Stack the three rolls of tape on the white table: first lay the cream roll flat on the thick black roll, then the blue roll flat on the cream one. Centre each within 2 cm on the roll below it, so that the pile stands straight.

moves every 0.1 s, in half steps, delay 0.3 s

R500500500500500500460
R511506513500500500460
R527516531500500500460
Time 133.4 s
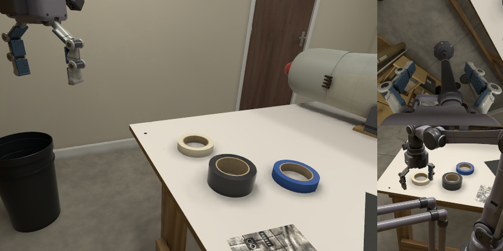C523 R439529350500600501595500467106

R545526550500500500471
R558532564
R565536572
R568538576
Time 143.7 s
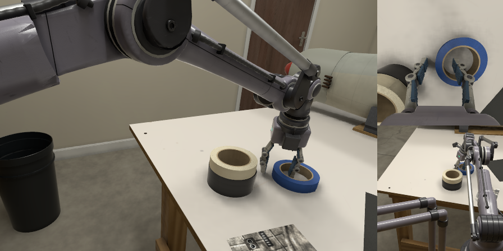C523 R562587379505598520597500476052

hold
R500496500
R500472500
R498442500
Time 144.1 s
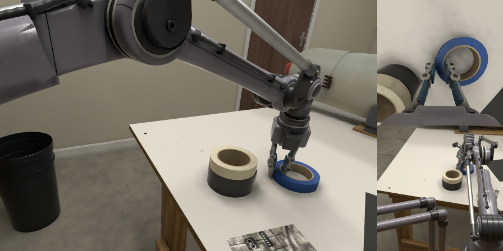C523 R562587379505598520597500476018

R490418498
R482406498
R474414498
R470432495
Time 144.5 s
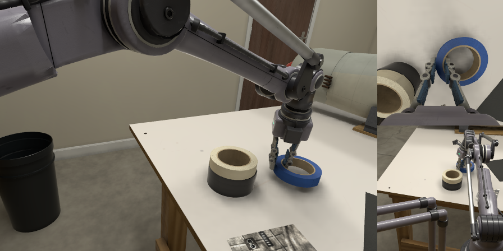C523 R562579379505598520597500476018

R480464497
R492488498
hold
R500500500
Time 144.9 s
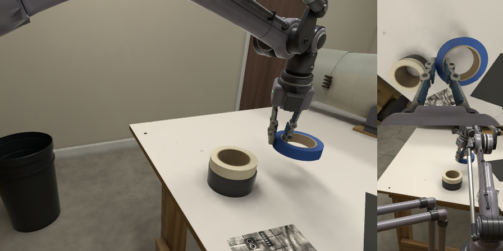C523 R556562378505598520597500476018

R498500501
R478500497
R452498492
R429498489
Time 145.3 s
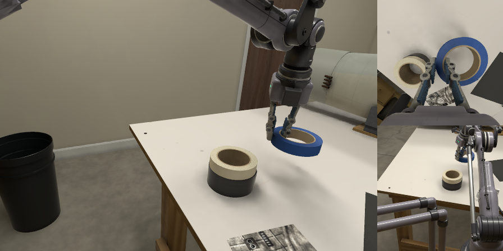C523 R555561378505598520597500476018

R413498485
R405498483
R405500483
R415508485
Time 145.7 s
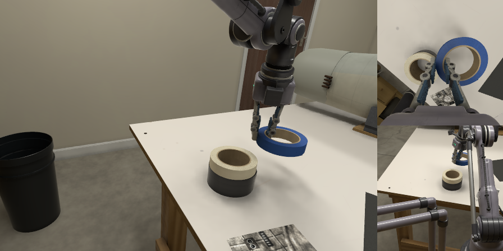C523 R541561376505598520597500476018

R429516487
R450526492
R470530495
R486526499
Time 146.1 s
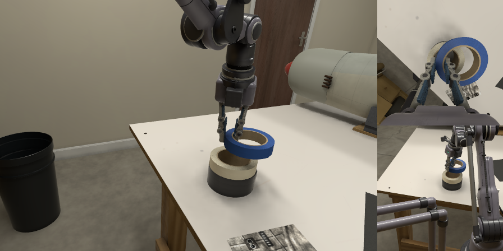C523 R522563373505598520597500476018

R496520499
R500512500
hold
hold
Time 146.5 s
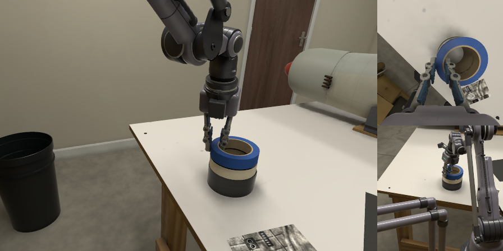C523 R518569372505598520597500476018

R502502500500500500540
hold
hold
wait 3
R500500500
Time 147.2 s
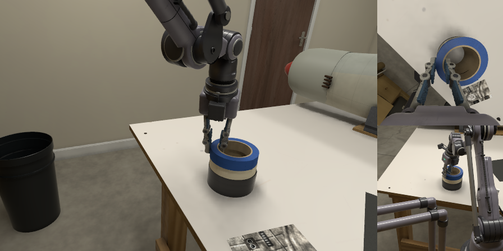C523 R518569372505598520597500476033

hold
R500488500
R500468500
R500446500
R500428500
